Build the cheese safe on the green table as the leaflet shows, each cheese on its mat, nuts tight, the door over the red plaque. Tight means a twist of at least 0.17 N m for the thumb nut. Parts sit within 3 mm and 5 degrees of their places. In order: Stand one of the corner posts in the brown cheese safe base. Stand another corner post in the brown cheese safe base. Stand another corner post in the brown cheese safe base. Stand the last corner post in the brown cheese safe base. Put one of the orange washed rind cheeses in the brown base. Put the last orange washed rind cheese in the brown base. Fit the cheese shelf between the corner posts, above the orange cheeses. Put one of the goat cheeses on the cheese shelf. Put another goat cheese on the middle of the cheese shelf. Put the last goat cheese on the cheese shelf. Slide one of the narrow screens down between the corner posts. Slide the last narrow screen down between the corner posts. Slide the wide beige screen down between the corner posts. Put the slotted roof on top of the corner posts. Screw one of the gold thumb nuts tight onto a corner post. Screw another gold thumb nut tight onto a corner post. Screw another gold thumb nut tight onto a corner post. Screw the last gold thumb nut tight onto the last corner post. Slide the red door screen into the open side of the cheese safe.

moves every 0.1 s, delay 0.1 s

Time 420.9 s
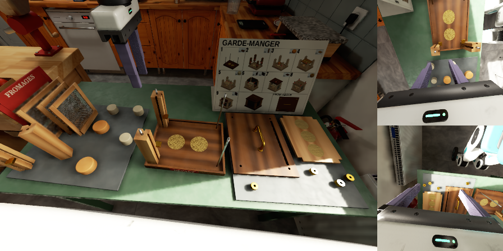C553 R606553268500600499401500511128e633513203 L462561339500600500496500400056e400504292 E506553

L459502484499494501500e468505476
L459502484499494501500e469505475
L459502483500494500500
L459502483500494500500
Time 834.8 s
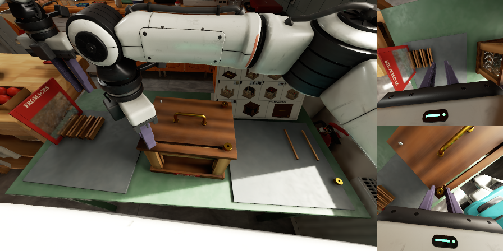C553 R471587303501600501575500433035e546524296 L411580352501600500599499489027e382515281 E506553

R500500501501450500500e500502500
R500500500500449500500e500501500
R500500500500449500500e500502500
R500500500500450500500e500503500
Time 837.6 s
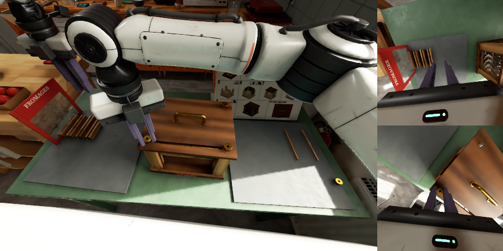C553 R472587303500600501597500523021e546525296 L411580352501600500599499489027e382516281 E506553

R500500499500553500500e501496500
R500500499500550500500e501496500
R500500499500538500500
R500500500500525500500
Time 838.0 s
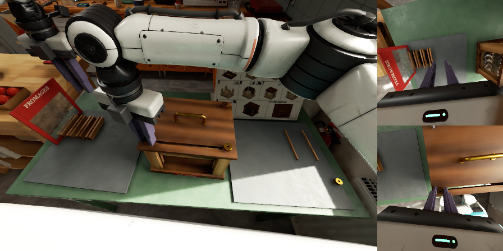C553 R472587303501600501587500450021e546524296 L411580352501600500599499489027e382515281 E506553

R500500500500515500500
R500499500500509500500
R500499500500507500500
R500500500500505500500
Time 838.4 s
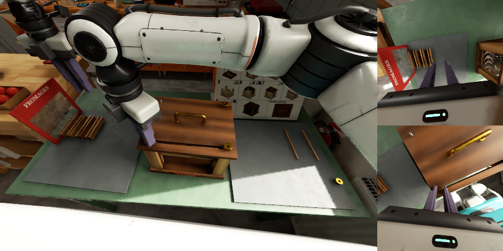C553 R472587303501600501574500433021e546524296 L411580352501600500599499489027e382515281 E506553

R500500500500503500500
hold
hold
hold
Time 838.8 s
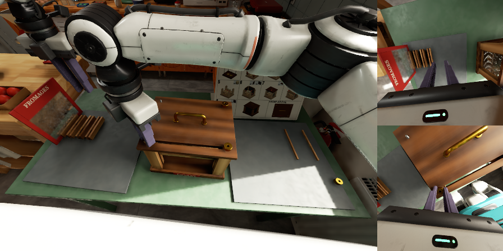C553 R472587303501600501571500430021e546524296 L411580352501600500599499489027e382515281 E506553

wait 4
R500500500500521500500
R500500500500542500500e501495499
R500500500500549500500e501493499
R500500500500549500500e501494499
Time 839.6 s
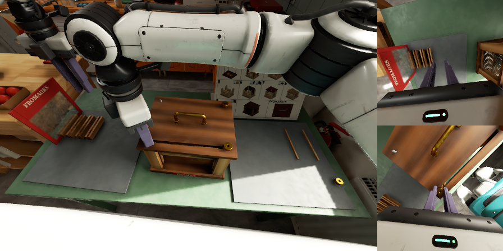C553 R471586303501600500529500404021e547522296 L411580352501600500599499489027e382515281 E506553

R500500500500549500500e500495499
R500500500500550500500e500495499
R500500500500550500500e500495499
R500500500500547500500e500495499
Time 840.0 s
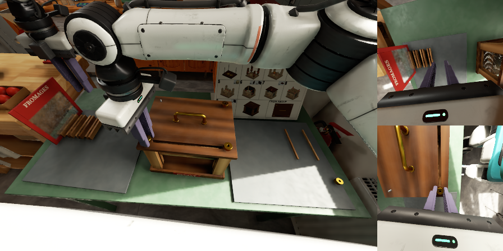C553 R471586303501600500455500411021e547519295 L411580352501600500599499489027e382515281 E506553

R500500500500536500500
R500500500500524500500
R500500500500515500500
R500500500500510500500
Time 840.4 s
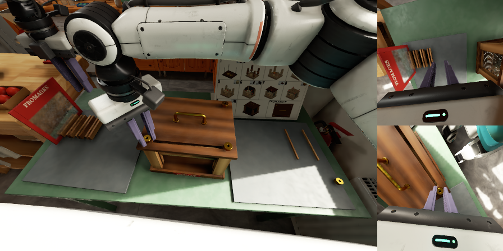C553 R471586303501600499423500436021e547518295 L411580352501600500599499489027e382515281 E506553

R500500500500507500500
R500500500500506500500
hold
hold
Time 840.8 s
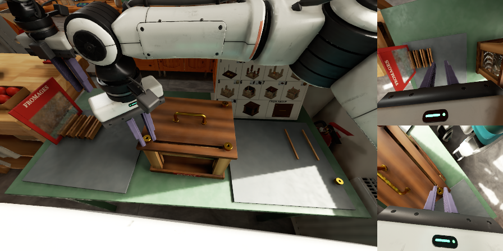C553 R471586303501600499418500442021e547518295 L411580352501600500599499489027e382515281 E506553

R500500500500503500500
R500500500500506500500
R500500500500506500500
R500500500500506500500
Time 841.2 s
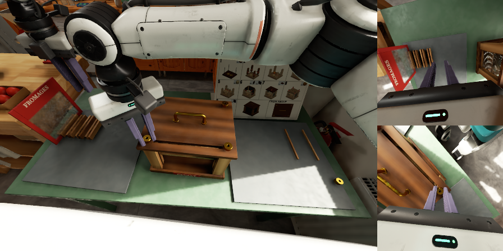C553 R471586303500600499415500447021e547518295 L411580352501600500599499489027e382515281 E506553

R500500500500506500500
R500500500500505500500
R500500500500504500500
hold
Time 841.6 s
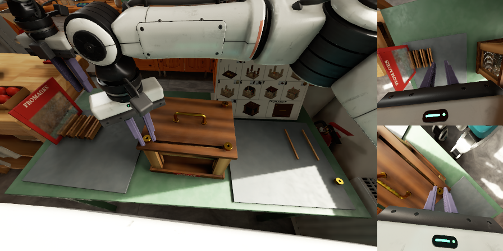C553 R472586303500600499412500453021e547518295 L411580352501600500599499489027e382515281 E506553

hold
R500500500500506500500
R500501500500511500500
R500501500500512500500
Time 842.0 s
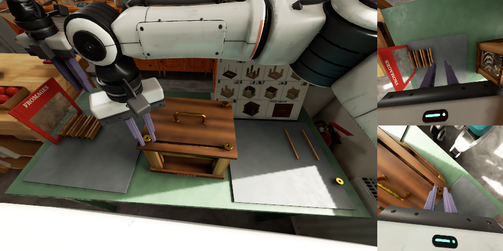C553 R472586303500600499408500460021e546518295 L411580352501600500599499489027e382515281 E506553

R500501501500510500500e500495499
R500500501500508500500e500495499
R500500501500507500500
R500500501500507500500
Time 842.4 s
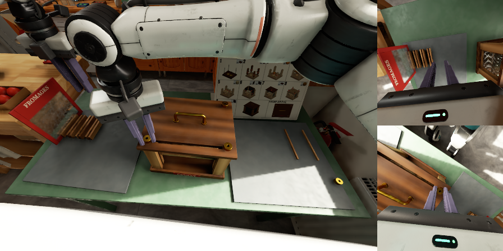C553 R472587304500600499404500471021e546517295 L411580352501600500599499489027e382515281 E506553

R500500501500506500500
hold
hold
R500500501500502500515
hold
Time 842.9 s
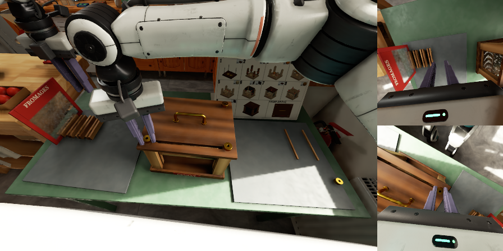C553 R472587304500600499403500476021e546517295 L411580352501600500599499489027e382515281 E506553

hold
hold
hold
hold
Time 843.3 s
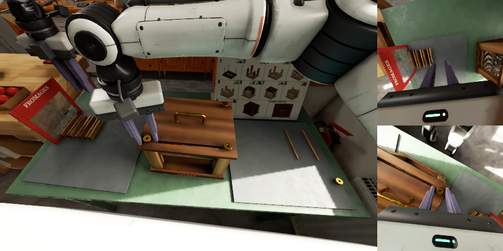C553 R472587304500600499403500477036e546517295 L411580352501600500599499489027e382515281 E506553

R500500499
hold
hold
hold
R500497500
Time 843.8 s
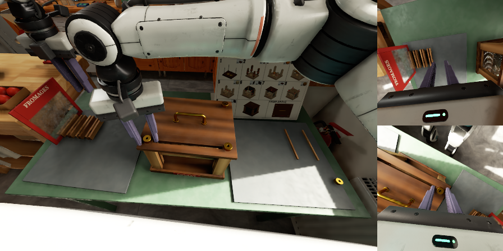C553 R472587304500600499403500477036e546517295 L411580352501600500599499489027e382515281 E506553

R500494500
R500488500
R501484500
R506482499501499500500
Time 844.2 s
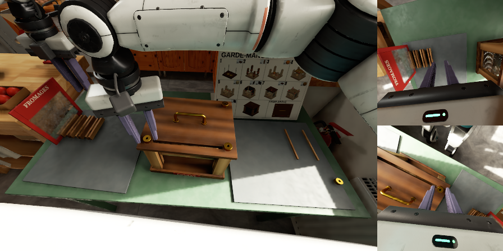C553 R472582304500600499403500477036e547515294 L411580352501600500599499489027e382515281 E506553

R513483498501497500500
R524489497500495500500
R534496496499493500500
R542500495499492500500e542499501
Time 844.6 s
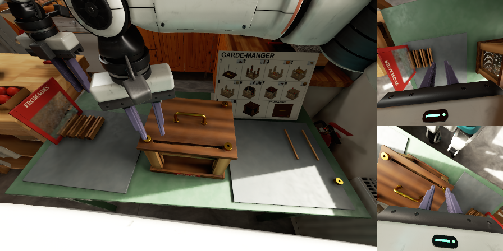C553 R482577302500600500405500470036e557512295 L411580352501600500599499489027e382515281 E506553

R547501495500491500500e546499498
R549501495500491499500e547502496
R549501494499491499500e547504493
R549501494499491499500e547504489
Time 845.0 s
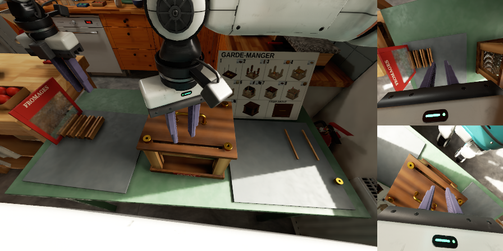C553 R503577300500600500409500457036e578513292 L411580352501600500599499489027e382515281 E506553

R549500495500491499500
R548499495500490499500
R548500494499490499500
R548501494499491499500
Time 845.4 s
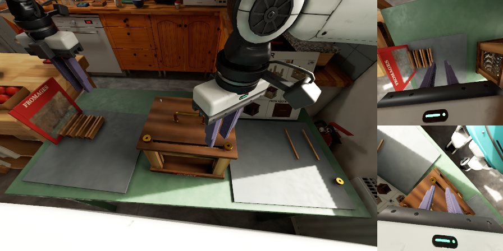C553 R524577297500600500417500445036e599516285 L411580352501600500599499489027e382515281 E506553

R547501495500491499500
R547502497500491499500e539508471
R547504498499491499500e536508468
R547508497499491499500
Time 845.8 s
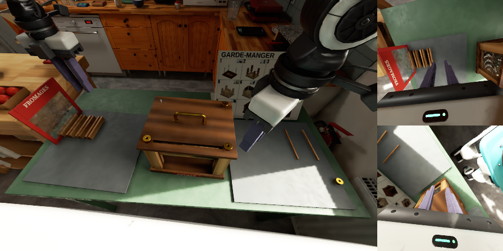C553 R545578295500600500425500434036e616520271 L411580352501600500599499489027e382515281 E506553

R547511496500490499500
R546516495500490499500
R545521495500491499500
R543523495500491499500
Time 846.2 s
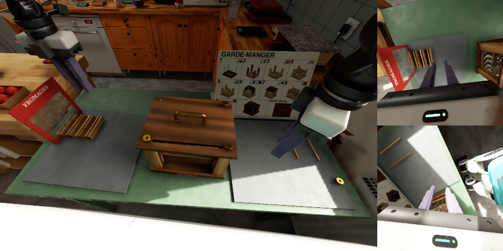C553 R565585293500600500436500423036e629527254 L411579352501600500599499489027e382515281 E506553

R542524496500491499500
R542524496500491500500
R543523496500491500500
R544522496501491499500
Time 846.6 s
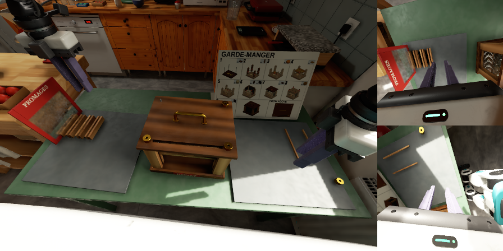C553 R583595291499600500447499415036e636533236 L411579352501600500599499489027e382515281 E506553

R544522497501490499500
R543522497500490499500
R542522497500491499500
R542522497500491499500
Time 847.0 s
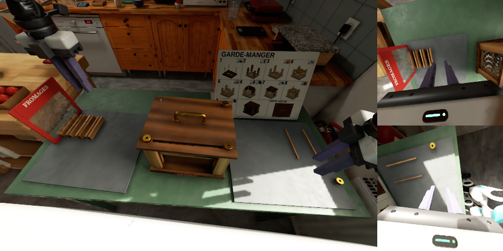C553 R602605289500600500460500408036e637535222 L411579352501600500599499489027e382515281 E506553

R543522497501491499500
R542522496501491500500
R542522496500491500500
R540521496500491499500
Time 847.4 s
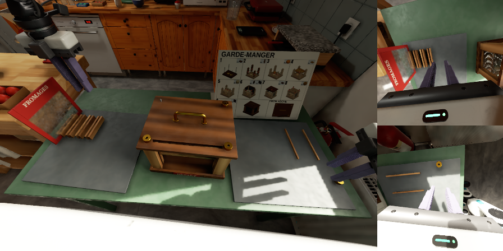C553 R621615287500600500473500404036e637535215 L411579352501600500599499489027e382515281 E506553

R537520497501492499500
R531519497501493499500
R523518498500495499500
R513518499
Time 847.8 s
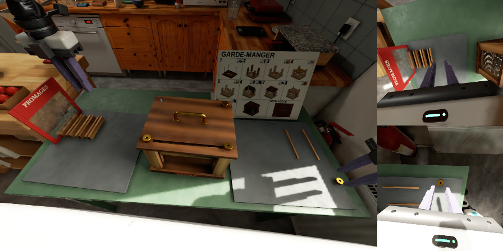C553 R635624286500600500483500401036e637535214 L411579352501600500599499489027e382515281 E506553

R505517500500499500500
R501515501
R500513500
R500510500
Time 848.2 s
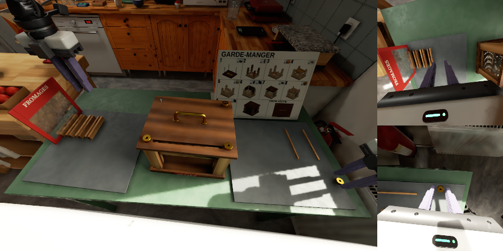C553 R636630286500600500484500401036e637536216 L411579352501600500599499489027e382515281 E506553

R500506501
R500503501
R500501500
hold
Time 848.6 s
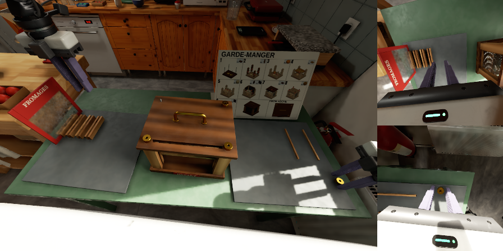C553 R636632286500600500484500401036e637536216 L411579352501600500599499489027e382515281 E506553

hold
R500501500
R500501500500500500493
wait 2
R500500500500500500504
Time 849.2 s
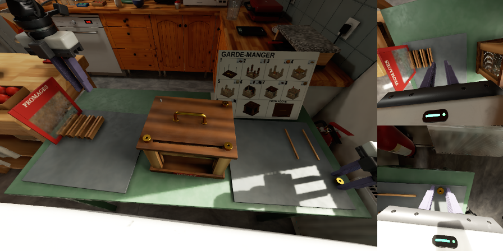C553 R636632286500600500484500401029e637536216 L411579352501600500599499489027e382515281 E506553

R500500500500500500493
hold
hold
hold
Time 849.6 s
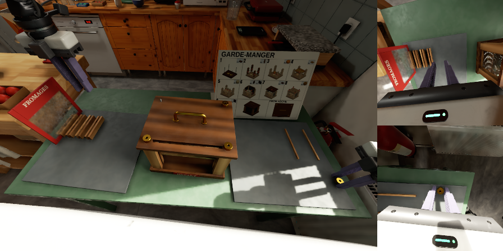C553 R636632286500600500484500401022e637536216 L411579352501600500599499489027e382515281 E506553

R500500500500500500493
hold
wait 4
R500498500
R501495500
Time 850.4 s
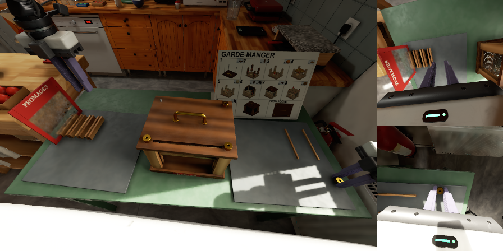C553 R636632286500600500484500401021e637536216 L411579352501600500599499489027e382515281 E506553

R501490500
R500485500
R497480500500498500500
R493477500500496500500
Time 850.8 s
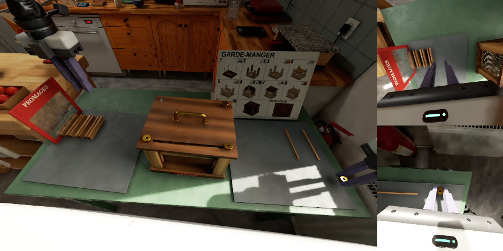C553 R636626286500600501485501401021e637535214 L411579352501600500599499489027e382515281 E506553

R483477500500492500500
R472478501500487500500
R467479501500484500500
R466480502499483500500
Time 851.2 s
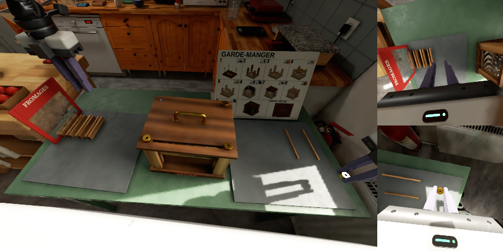C553 R625616286501600501503501400021e637535213 L411579352501600500599499489027e382515281 E506553

R465481502499483500500
R465482502500483500500
R465481501500483501500
R465481500500483501500
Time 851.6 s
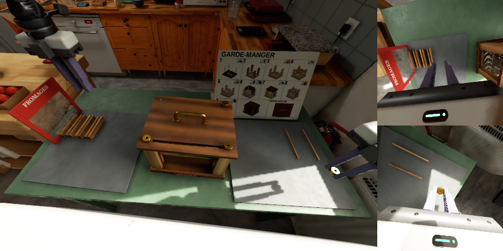C553 R610608287501600501529501404021e637535217 L411579352501600500599499489027e382515281 E506553

R465482501500483500500
R465482503500483500500
R466482503499483501500
R468482502499484501500
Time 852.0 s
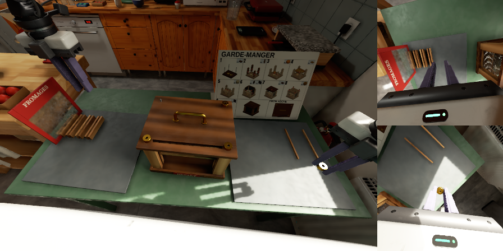C553 R595599288501600501553501415021e637535225 L411579352501600500599499489027e382515281 E506553

R471484501500486500500
R476487500500488500500e497495519 Le500500500
R481490500500490501500
R485492501500492501500
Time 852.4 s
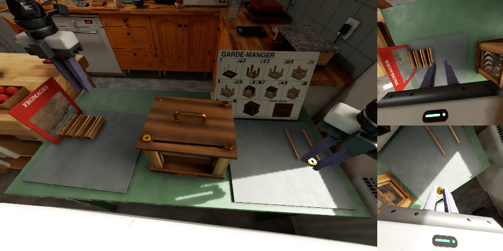C553 R584593288500600501568501427021e636534234 L411579352501600500599499489027e382515281 E506553

R490495501500495500500
R494497501
R497498500500499500500
hold
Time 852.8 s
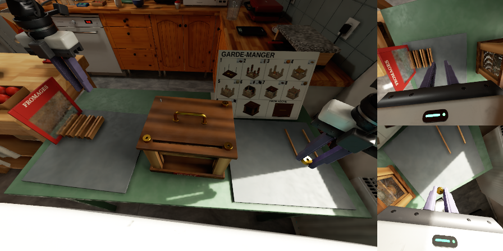C553 R581592288500600501572501430021e636534237 L411579352501600500599499489027e382515281 E506553

hold
hold
B500500505
B500500519
R499500500 B500500535
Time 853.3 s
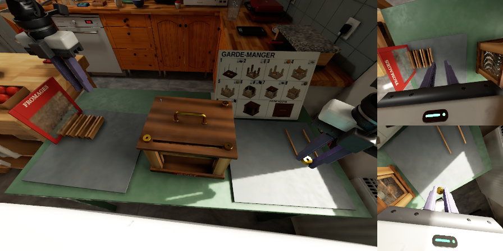C553 R581592288500600502572501430021e635534238 L411579352501600500599499489027e381515280 E506553

L498501499 B500500542
R499500501 B500500536
B500500520
L502499501
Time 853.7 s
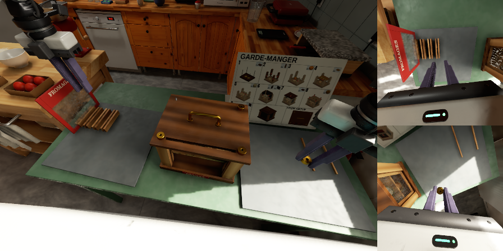C553 R581592289501600501572500430021e636534238 L410580351501600500599499489027e382515281 E506553

R502500499
R501500499
L500500500
hold
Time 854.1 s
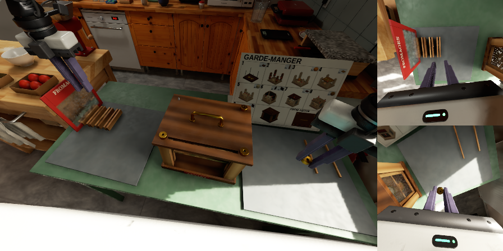C553 R581592288500600501572501430021e636534237 L411579352501600500599499489027e382515281 E506553

hold
R499499501500499500500
R496498503500498500500
R493496507500497500500
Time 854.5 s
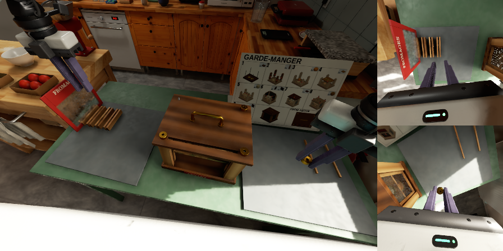C553 R581592289500600501572501431021e635534238 L411579352501600500599499489027e382515281 E506553

R490494510500495500500
R487491513500493500500
R483489516500492500500
R479487520500490500500
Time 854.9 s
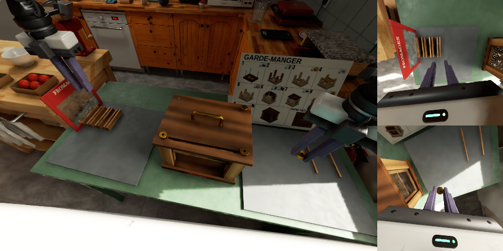C553 R576588294500600501578501437021e632533248 L411579352501600500599499489027e382515281 E506553

R475486523501489500500
R473486525501488500500
R473486525501487500500
R473487525501487500500
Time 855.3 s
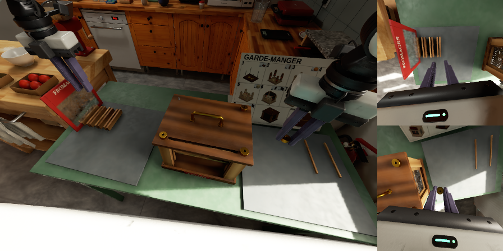C553 R565582304500600501588500452021e624531263 L411579352501600500599499489027e382515281 E506553

R472488525500487500500e476491530
R471491524500487500500e475491528
R470493523501487500500
R470496523501487500500
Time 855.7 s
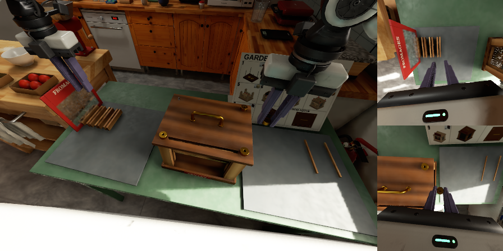C553 R553578314500600501596500471021e613527277 L411580352501600500599499489027e382515281 E506553

R469498524501487501500
R468499524501487501500
R468499524501487500500
R468500523501487500500
